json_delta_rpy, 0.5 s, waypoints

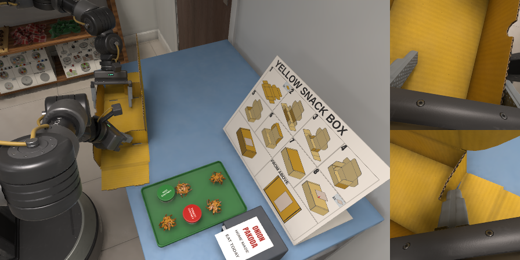R 541 -136 854, 54 24 -80, 41 -91 0, 0. L 528 60 828, -22 -55 -80, -98 14 17, 110. Base. Camera 540 -703 1528, 24 59 -77, 93 -37 0

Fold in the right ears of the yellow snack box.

{"right": {"position": {"x": 13.1, "y": 32.4, "z": 0.0}, "rotation": {"roll": 0.1, "pitch": -0.6, "yaw": -22.1}}, "left": {"position": {"x": -0.1, "y": 0.9, "z": -5.8}, "rotation": {"roll": 0.9, "pitch": 1.8, "yaw": 0.0}}}
